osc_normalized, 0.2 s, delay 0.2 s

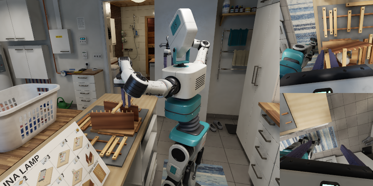R 350 -368 322, 0 0 -100, 0 -100 0, 128. L 256 349 226, -1 1 -100, 89 46 0, 20. Base. Camera -419 1098 647, 57 -75 -33, -80 -60 -3

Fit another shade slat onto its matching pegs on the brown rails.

[0.000, 0.000, 0.000, 0.000, 0.000, 0.000, -1.00, 0.072, -0.063, -0.116, -0.002, 0.004, -0.046, 0.84, 0.000, 0.000, 0.000]
